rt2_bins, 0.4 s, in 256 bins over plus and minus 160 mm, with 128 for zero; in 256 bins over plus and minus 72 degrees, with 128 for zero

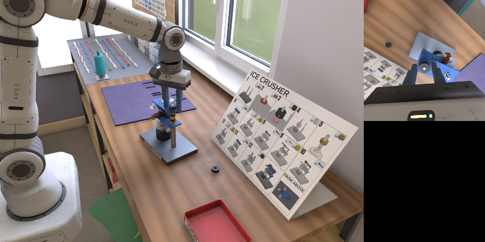R 515 63 193, 1 0 -100, -70 71 -1, 35. Camera 266 -694 643, 29 79 -54, 94 -35 0

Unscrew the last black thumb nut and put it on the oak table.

0 128 128 128 128 128 96 174
